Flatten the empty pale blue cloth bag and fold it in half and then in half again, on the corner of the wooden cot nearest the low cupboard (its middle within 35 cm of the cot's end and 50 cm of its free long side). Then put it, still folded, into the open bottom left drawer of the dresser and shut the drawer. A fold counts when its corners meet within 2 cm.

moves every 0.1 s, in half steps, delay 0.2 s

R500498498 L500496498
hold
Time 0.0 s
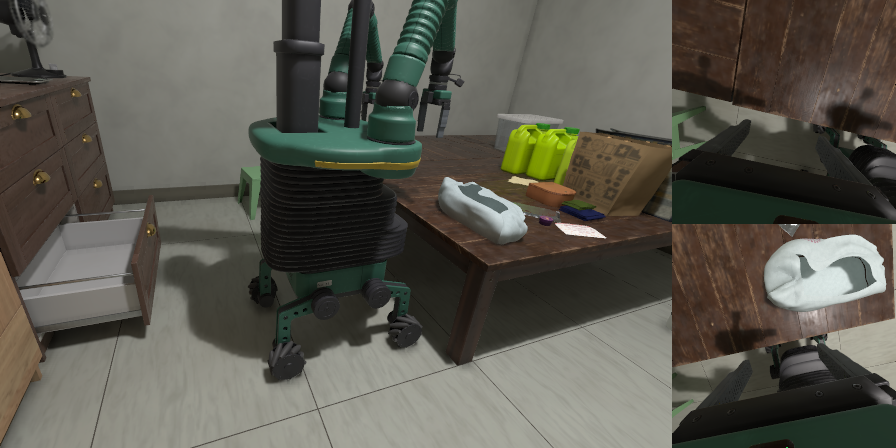C525 R595555575500600500538500407110e567448512 L548567678500600500538500407110e524454618

Re512502496
R498496498
Re512502494
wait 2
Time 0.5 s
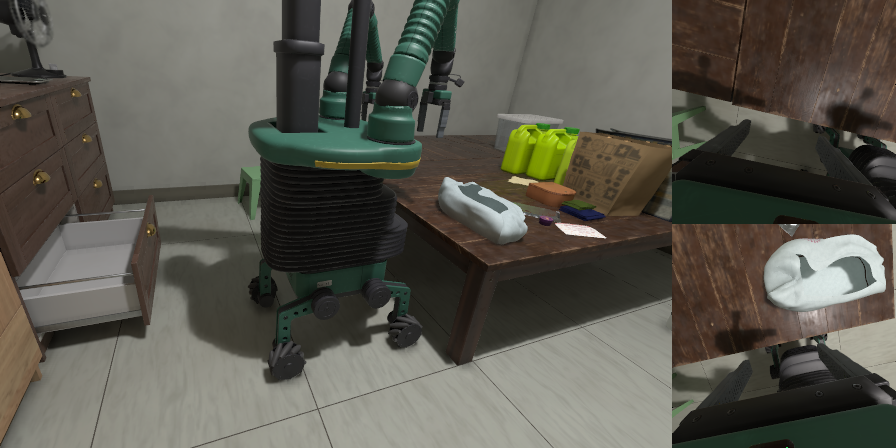C525 R595555575500600500538500407110e569449511 L548567678500600500538500407110e524454618

hold
B502502499
B508509496
B517519491
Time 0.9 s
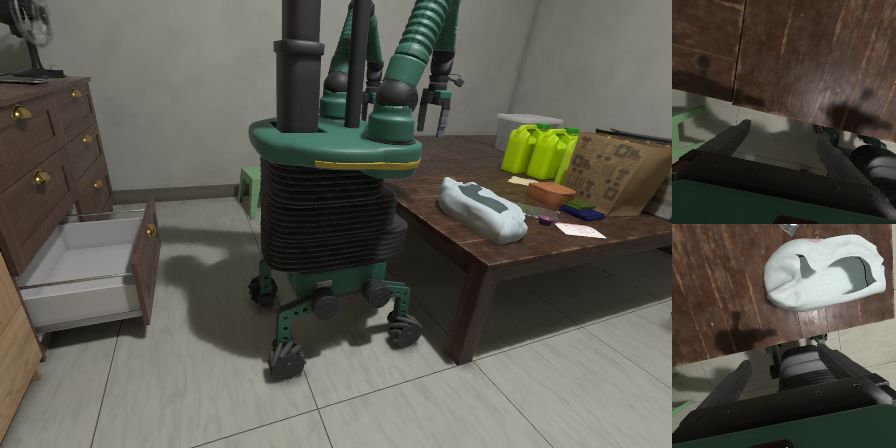C525 R595555575500600500538500407110e569449511 L548567678500600500538500407110e524454618

B525528486
B532536482
B538541479
B541543477
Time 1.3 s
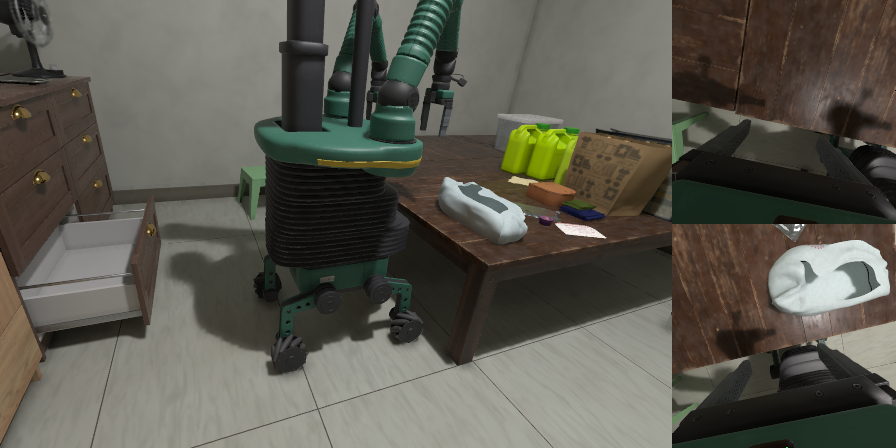C525 R601555583500600500535500406110e574449524 L558567688500600500535500406110e533454633

B540543478
B537540479
B533535482
B526528486
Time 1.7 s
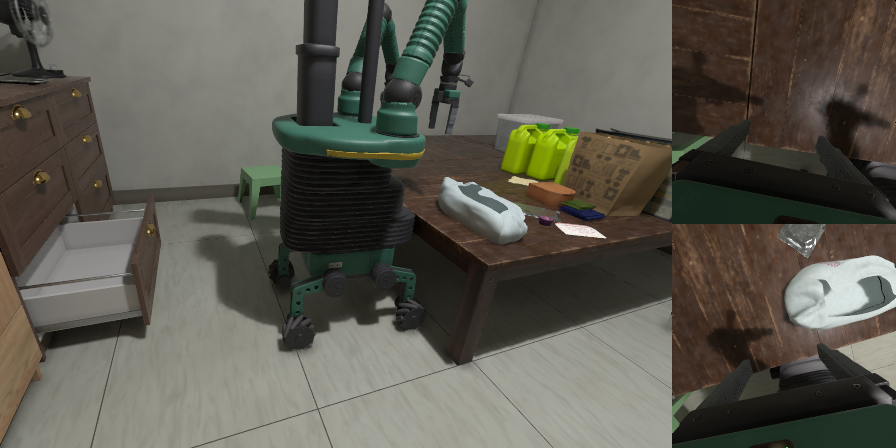C525 R614555602500600500528500404110e583449543 L578568710500600500528500404110e550454655

B518519490
B508509495
hold
hold
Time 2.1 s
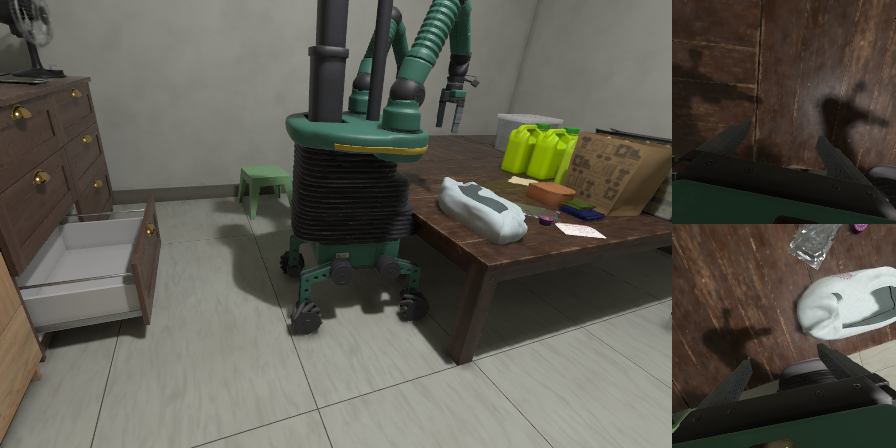C525 R622555612500600499525499403110e587448552 L590568721500600499524500403110e558454664

hold
hold
hold
hold
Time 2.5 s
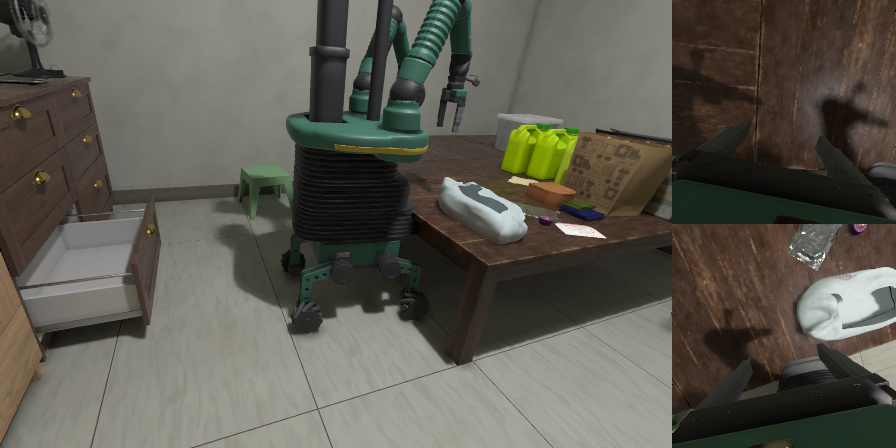C525 R622555611500600500525500403110e587449552 L590567720500600500524500403110e558454664

hold
hold
E496500
E480498
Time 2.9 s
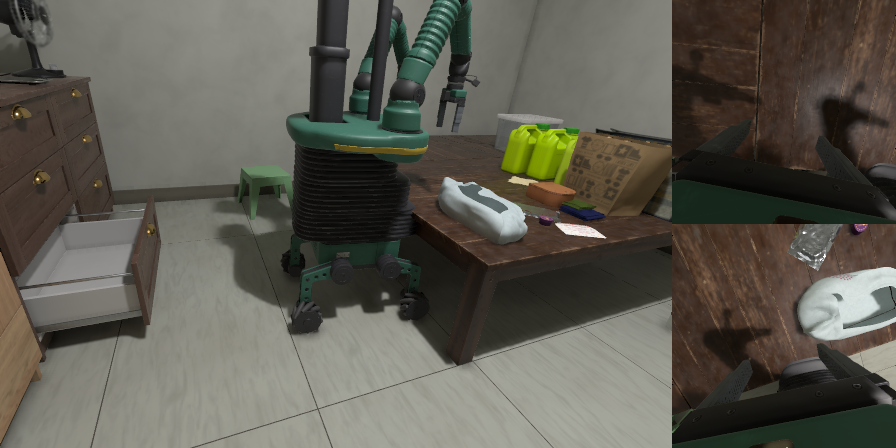C525 R622555612500600500525500403110e587449552 L590567720500600500524500403110e558454664

E454494
E423490
E393487
E368484
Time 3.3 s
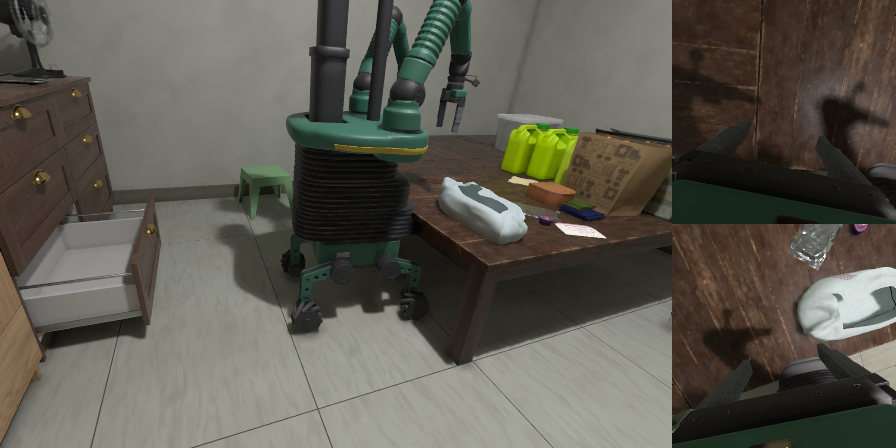C525 R622555612500600500525500403110e587449552 L590567720500600500524500403110e558454664

E351482
E342481
E342481
E351482
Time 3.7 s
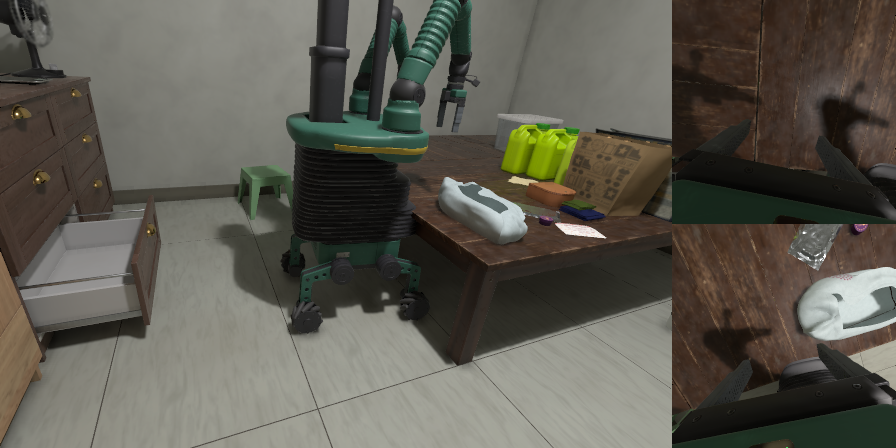C525 R622555611500600500525500403110e587449552 L590567720500600500524500403110e558454664

E368484
E393487
E424490
E456494
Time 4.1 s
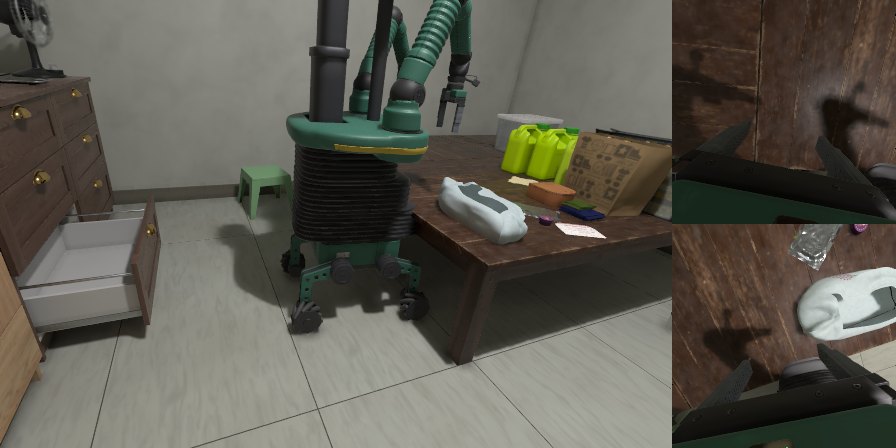C525 R622555611500600500525500403110e587449552 L590567720500600500524500403110e558454664

hold
hold
hold
hold
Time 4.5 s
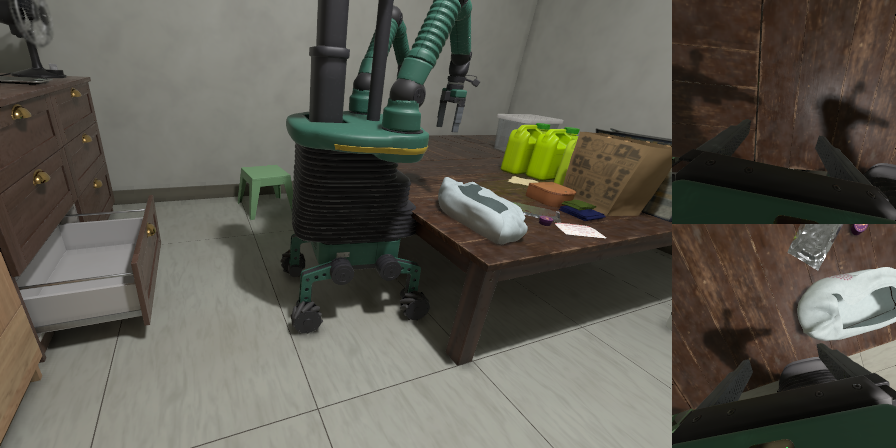C525 R622555611500600500525500403110e587449552 L590567720500600500524500403110e558454664

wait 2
R511500467502486500500 L516496456500514498500
R524504437502470500500 L532496413500528498500
R530506419502464498500 L537492390500534498500
R530506419502464498500 L540492390498536498500
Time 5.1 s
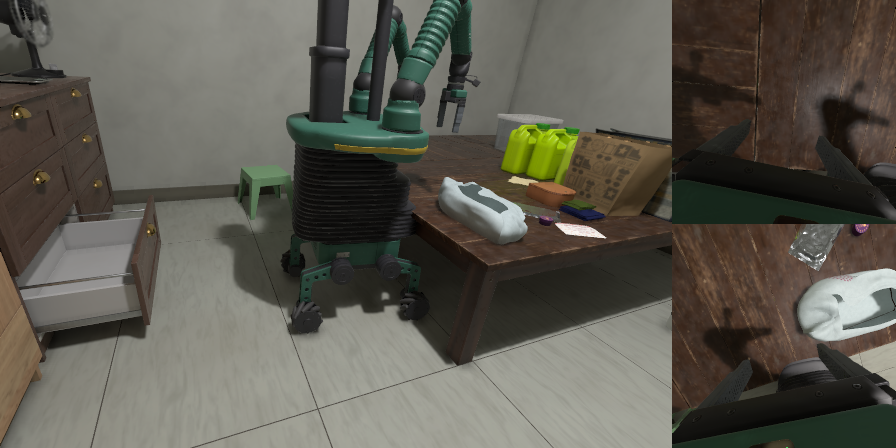C525 R624555608500600500531500405110e587447549 L592568715501600499518499402110e557452660

R529506423502464498500 L540496394498536498500
R529506425502464500500 L540496396498534498500
R531506423502464498500 L538496394498534498500
R530506421502464498500 L538496394496536496500
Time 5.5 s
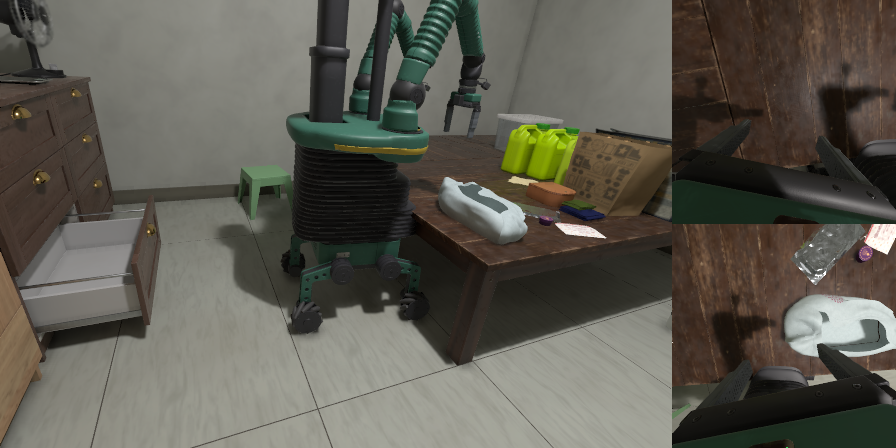C525 R630557591501600503555502417110e584445542 L601567692502600499492499400110e557447650

R531504423502464498500 L538496394496536496500
R529506423502462498500 L540494394498534498500
R529506423502462498500 L540494394498534498500
R529506423502464498500 L540496394498534496500
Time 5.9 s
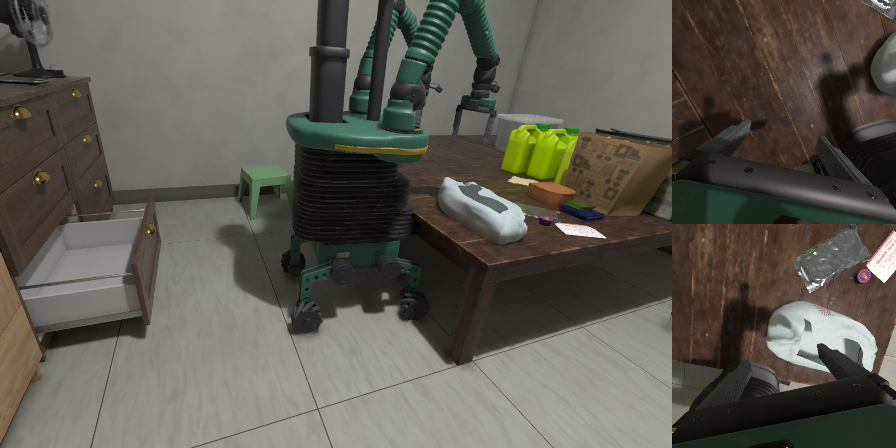C525 R637559575501600505575503434110e583444536 L609567670503600497467498406110e557445643

R531506423500464498500 L538496394498534496500
R531506423500464498500 L538496394498534498500
R531506423502464498500 L538496396496536498500
R529506423502464498500 L540496396496536496500
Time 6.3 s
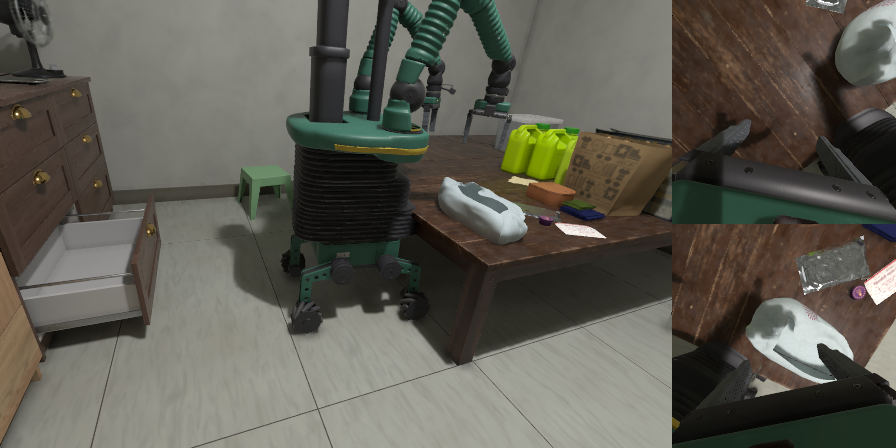C525 R643561559500600506590502457110e585445532 L617566648503600496445499417110e559445638

R529506423502464498500 L540496394498534496500
R529506425502464498500 L538496394498534496500
R529506425502464498500 L538496394498534496500
R529506425500464498500 L540496396498534496500
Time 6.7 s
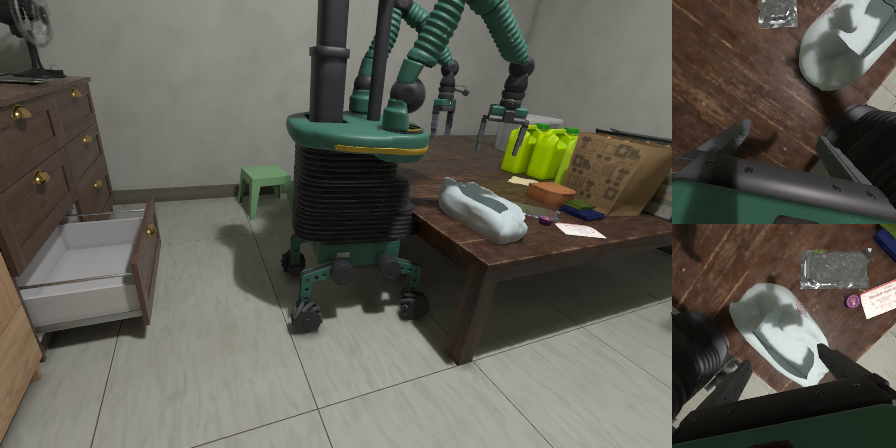C525 R649563543499600509598502482110e590446526 L625566626503600494425499434110e565447635

R529506423500464498500 L540494396498536498500
R529504423502464498500 L538496396496536498500
R529504425502464498500 L538496396496534496500
R525506429502466498500 L535496402498532496500
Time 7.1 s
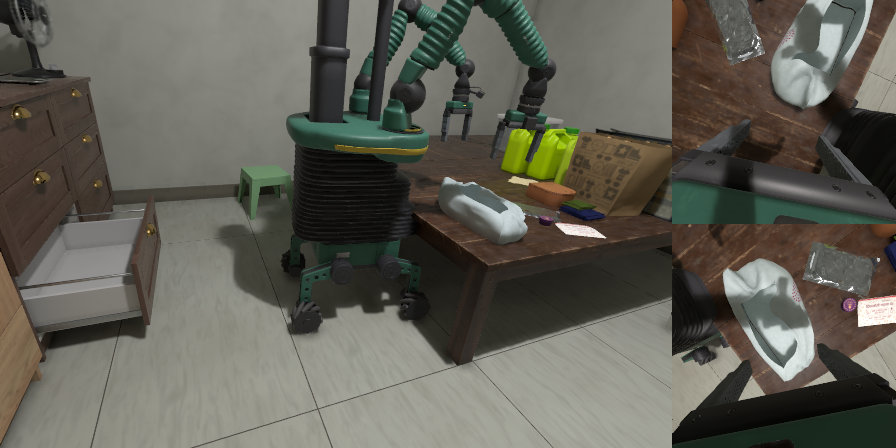C525 R656564527498600509600502508110e595450518 L634565604503600492411499455110e575451632

R516504456500478498500 L520496440498520496500
R504498483 L508498479
L500496500498500498500
hold
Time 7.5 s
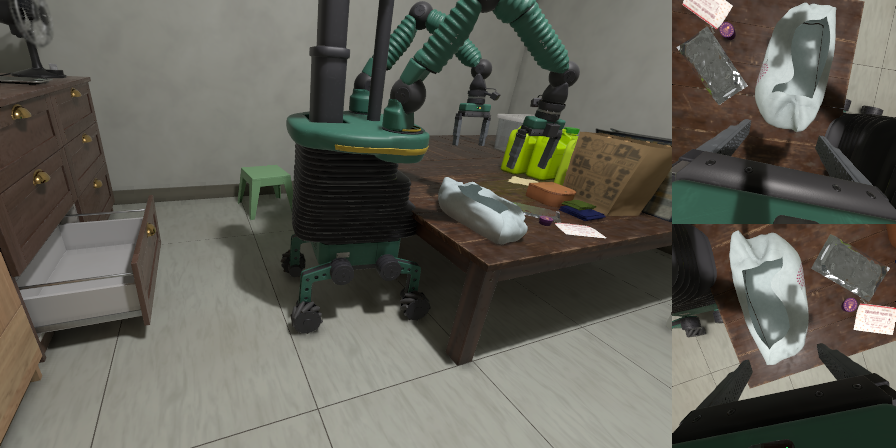C525 R660566515496599511596500528110e598453513 L640565587502600490404500472110e581455628

L498496502
hold
hold
R498494504 L496494502
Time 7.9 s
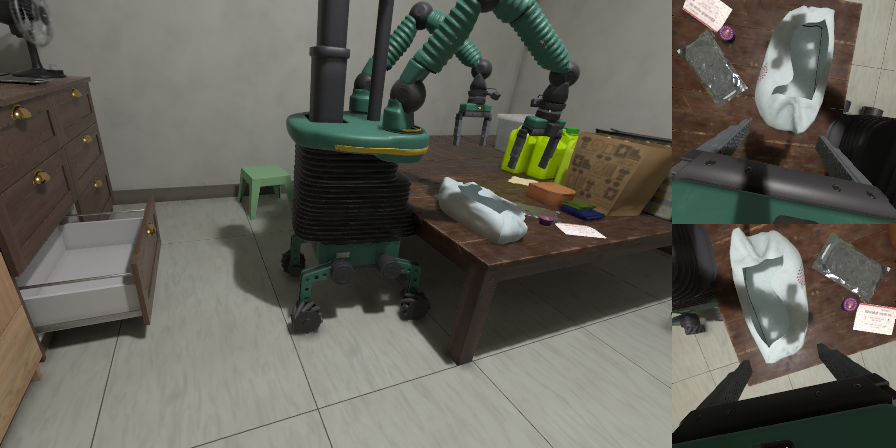C525 R660566515497599510596500528110e598453513 L640565587503599490404500472110e581455628

hold
hold
R498496500 L498498502
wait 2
R498500502 L498500500
R498512502e501518494 L498512500e502518504
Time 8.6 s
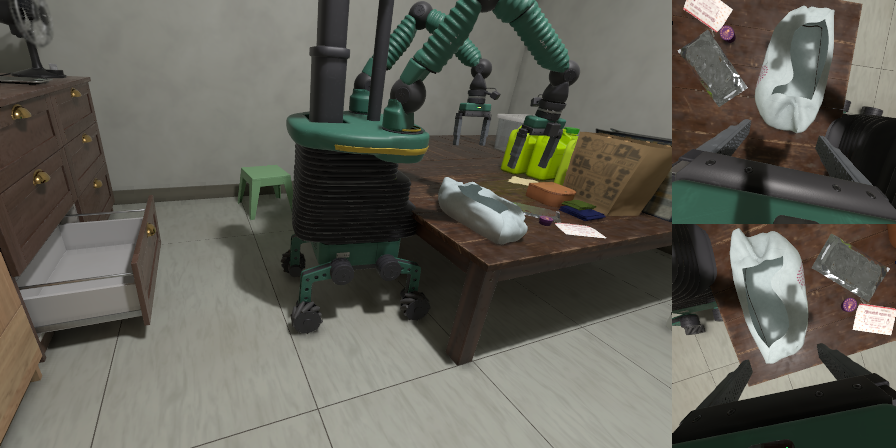C525 R660565515497599510596500528110e598452513 L639565588503599490404500472110e581454628

R498528500e501536494 L498528502e502536504
R498544500e502548496 L498544502e502546502
R498552502e508550497 L500552502e506550499
R498550502e506548497 L498550500e506548499
